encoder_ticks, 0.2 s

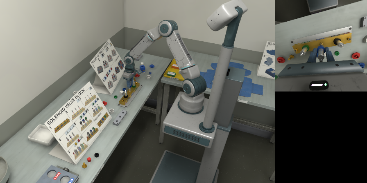R joints 32 39 27 108 -28 39 -162, 542 -94 100, 0 -1 -100, 11 99 -1, 29. Torso joints 612. Base. Camera -125 1231 1148, 33 -73 -60, -91 -42 1
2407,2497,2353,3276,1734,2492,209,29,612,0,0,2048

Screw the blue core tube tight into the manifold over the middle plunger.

2404,2505,2348,3275,1729,2484,212,17,612,0,0,2048
